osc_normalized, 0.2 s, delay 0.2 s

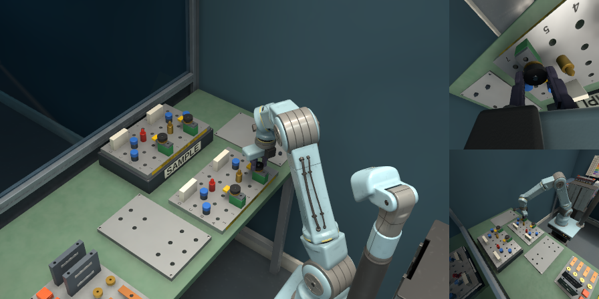R 443 -275 945, 0 0 -100, 42 91 0, 33. Base. Camera -135 823 2070, 42 -63 -66, -81 -58 4

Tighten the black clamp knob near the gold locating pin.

[-0.002, -0.004, 0.000, 0.000, 0.000, 0.000, -0.18, 0.000, 0.000, 0.000]
